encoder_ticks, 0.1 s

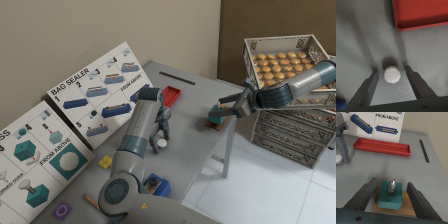R joints 76 32 -87 120 -152 70 -109, 680 -21 93, 73 33 -60, 41 -91 0, 76. L joints 79 34 -80 78 81 -92 68, 708 245 20, 0 0 -100, 42 -91 0, 68. Torso joints 672. Camera 180 427 782, 63 -28 -72, -51 -85 -11
2911,2414,1059,3412,320,2846,812,76,2951,2436,1137,2940,2967,1002,2827,68,672

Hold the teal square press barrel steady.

2894,2413,1052,3404,298,2835,815,76,2951,2436,1137,2940,2967,1002,2827,68,672
